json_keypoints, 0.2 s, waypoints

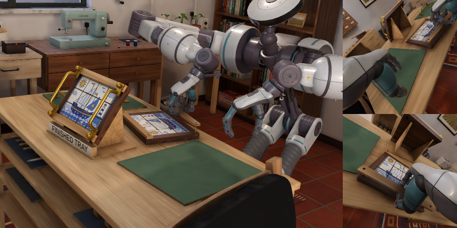R 588 -117 58, 0 0 -100, 93 -37 0, 10, tips 24 37 133, 26 79 135, 8 55 81. L 679 257 121, 0 0 -100, -71 70 0, 66, tips 21 -15 153, 30 -101 155, 5 -101 154. Base. Camera 1997 1104 693, -70 -63 -32, -69 72 8
{"right": {"points": [588.0, -116.9, 178.0, 574.0, -111.3, 58.0, 601.8, -122.3, 58.0], "thumb": [24.5, 36.7, 133.0], "index": [26.1, 79.1, 134.6], "middle": [8.4, 55.0, 80.6]}, "left": {"points": [678.2, 257.3, 241.1, 647.9, 287.2, 120.9, 709.3, 227.2, 121.2], "thumb": [21.0, -14.8, 153.1], "index": [30.2, -101.3, 154.8], "middle": [5.5, -100.7, 154.4]}, "base": [0.0, 0.0, 0.000]}

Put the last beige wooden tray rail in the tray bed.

{"right": {"points": [588.8, -117.1, 176.0, 579.6, -113.3, 56.0, 598.2, -120.6, 56.0], "thumb": [24.2, 39.1, 132.2], "index": [26.1, 76.6, 133.6], "middle": [8.4, 54.5, 81.3]}, "left": {"points": [678.3, 257.4, 240.8, 648.0, 287.4, 120.7, 709.4, 227.3, 120.9], "thumb": [20.9, -14.9, 153.2], "index": [30.2, -101.5, 154.8], "middle": [5.5, -100.0, 154.4]}, "base": [0.2, -0.1, 0.000]}
